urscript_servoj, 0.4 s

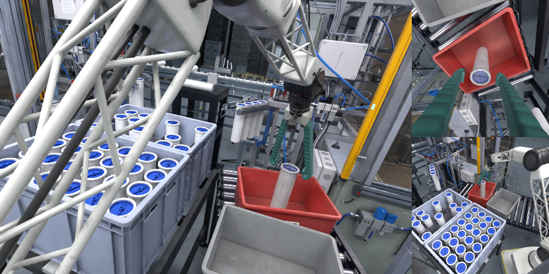R joints -22 32 84 2 40 -4, 1044 396 58, 37 17 -91, -41 91 0, 114. Torso joints 245. Camera 314 -148 513, 44 80 -41, 89 -44 11
servoj([-0.3758, 0.5500, 1.4727, 0.0281, 0.6964, -0.0622])
rq_move(102)
set_torso([0.245])

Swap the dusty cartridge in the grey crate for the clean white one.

servoj([-0.3757, 0.4849, 1.4618, 0.0258, 0.7733, -0.0591])
rq_move(54)
